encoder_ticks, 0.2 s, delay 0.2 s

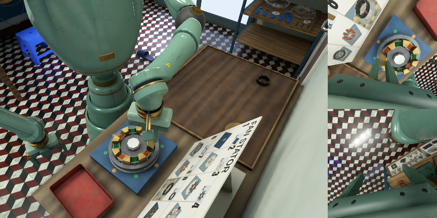R joints 47 51 -120 89 -156 37 68, 221 -342 629, 0 0 -100, -5 100 0, 108. L joints 75 2 -78 61 103 -109 50, 523 -2 939, -1 1 -100, -67 -74 0, 18. Torso joints 384. Base. Camera 863 -155 1491, -57 33 -75, 48 88 1
2582,2631,680,3056,268,2469,2819,108,2898,2071,1155,2744,3216,805,2618,18,384,0,0,2048

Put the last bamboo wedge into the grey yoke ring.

2582,2631,680,3056,268,2468,2819,108,2887,2072,1154,2744,3196,822,2610,10,384,0,0,2048
